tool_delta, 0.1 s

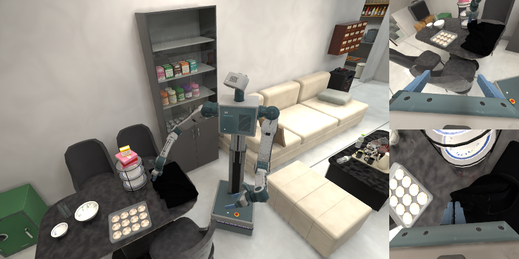R -445 1258 1176, -42 90 -8, 34 24 91, 4. L 140 1063 775, -79 56 23, 45 29 85, 110. Camera 2162, -4 55 83, 100 8 0

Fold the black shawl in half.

R490485542506495510497 L500500500500500500500
